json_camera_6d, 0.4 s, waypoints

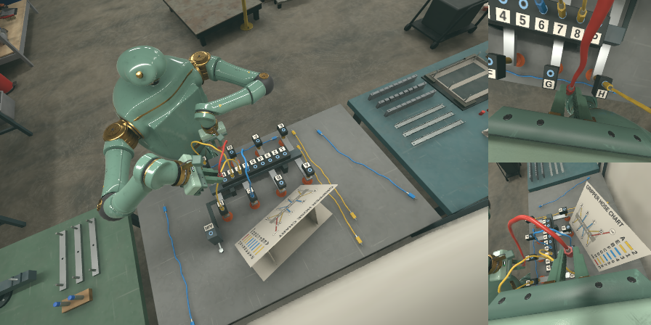R -83 45 736, 69 11 72, 38 79 -48, 15. L -118 -74 1091, 17 57 80, -92 38 -8, 15. Base. Camera 1087, -13 -48 -87
{"right": {"position": [-0.083, 0.045, 0.736], "rotation": [0.617, -0.607, -0.501, 0.381, 0.787, -0.485], "gripper": 0.015}, "left": {"position": [-0.118, -0.074, 1.091], "rotation": [0.347, 0.726, -0.594, -0.922, 0.379, -0.076], "gripper": 0.015}, "base": [0.000, 0.000, 0.000]}

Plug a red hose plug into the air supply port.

{"right": {"position": [-0.137, 0.170, 0.810], "rotation": [0.490, -0.737, -0.465, 0.583, 0.674, -0.455], "gripper": 0.000}, "left": {"position": [-0.107, -0.032, 1.101], "rotation": [0.067, 0.507, -0.859, -0.981, 0.193, 0.037], "gripper": 0.000}, "base": [0.000, 0.000, 0.000]}
